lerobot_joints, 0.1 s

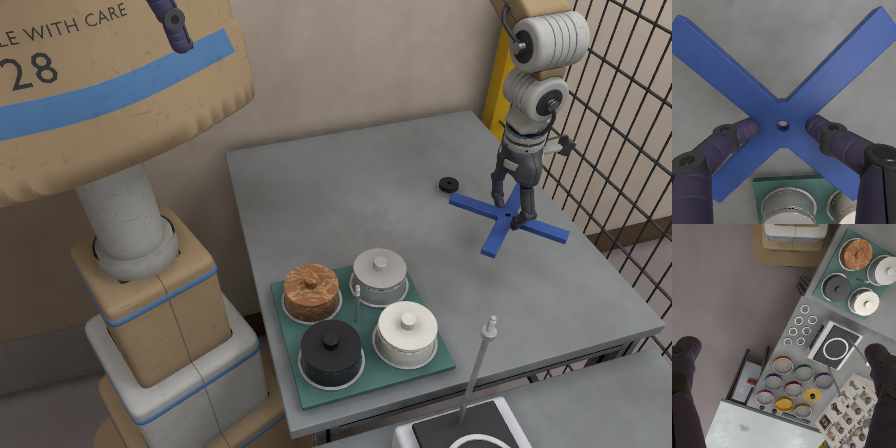R joints 149 -4 -99 84 -84 60 87, 282 -35 573, 0 0 -100, 0 100 0, 126, tips 0 -74 146, 0 74 147. L joints 85 66 -120 85 -55 -4 -94, 331 529 139, 3 6 -100, 91 -41 0, 34, tips 0 24 145, 0 -26 146. Torso joints 673. Base. Camera 660 -111 740, -57 45 -69, 63 78 -1
{"right_j1.pos": 149.0, "right_j2.pos": -4.4, "right_j3.pos": -99.0, "right_j4.pos": 83.9, "right_j5.pos": -83.8, "right_j6.pos": 59.8, "right_j7.pos": 86.8, "right_grip.pos": 100, "right_thumb_x.pos": 0.0, "right_thumb_y.pos": -74.4, "right_thumb_z.pos": 146.1, "right_index_x.pos": 0.0, "right_index_y.pos": 73.6, "right_index_z.pos": 146.7, "left_j1.pos": 85.1, "left_j2.pos": 66.3, "left_j3.pos": -120.3, "left_j4.pos": 85.4, "left_j5.pos": -54.8, "left_j6.pos": -3.6, "left_j7.pos": -94.2, "left_grip.pos": 27, "left_thumb_x.pos": 0.0, "left_thumb_y.pos": 24.5, "left_thumb_z.pos": 145.5, "left_index_x.pos": 0.0, "left_index_y.pos": -25.7, "left_index_z.pos": 146.5, "t1.pos": 672.5, "forward.pos": 0.0, "left.pos": 0.0, "turn_left.pos": 0.0}

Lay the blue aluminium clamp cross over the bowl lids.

{"right_j1.pos": 149.0, "right_j2.pos": -4.4, "right_j3.pos": -99.0, "right_j4.pos": 83.9, "right_j5.pos": -83.8, "right_j6.pos": 59.8, "right_j7.pos": 86.8, "right_grip.pos": 100, "right_thumb_x.pos": 0.0, "right_thumb_y.pos": -74.4, "right_thumb_z.pos": 146.1, "right_index_x.pos": 0.0, "right_index_y.pos": 73.6, "right_index_z.pos": 146.8, "left_j1.pos": 85.4, "left_j2.pos": 66.6, "left_j3.pos": -119.4, "left_j4.pos": 90.9, "left_j5.pos": -56.4, "left_j6.pos": -6.4, "left_j7.pos": -89.8, "left_grip.pos": 15, "left_thumb_x.pos": 0.0, "left_thumb_y.pos": 4.3, "left_thumb_z.pos": 137.4, "left_index_x.pos": 0.0, "left_index_y.pos": 6.3, "left_index_z.pos": 132.6, "t1.pos": 672.6, "forward.pos": 0.0, "left.pos": 0.0, "turn_left.pos": 0.0}
